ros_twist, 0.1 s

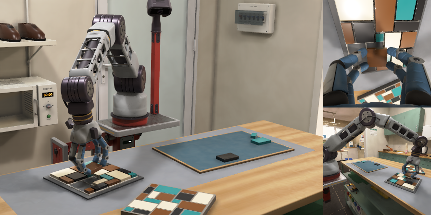R 764 -455 64, -3 19 -98, -19 96 19, 41, tips 18 -28 146, 18 29 146, -18 28 146, -18 -28 146. Camera 1945 -1088 570, -77 59 -23, 60 80 2

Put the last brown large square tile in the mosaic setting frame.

twist: {linear: {x: -0.004, y: 0.003, z: -0.041}, angular: {x: 0.00, y: 0.00, z: 0.00}}
gripper: {position: 0.026}
thumb: {thumb_x: 0.000, thumb_y: 0.000, thumb_z: 0.000}
index: {index_x: 0.000, index_y: 0.000, index_z: 0.000}
middle: {middle_x: 0.000, middle_y: 0.000, middle_z: 0.000}
ring: {ring_x: 0.000, ring_y: 0.000, ring_z: 0.000}
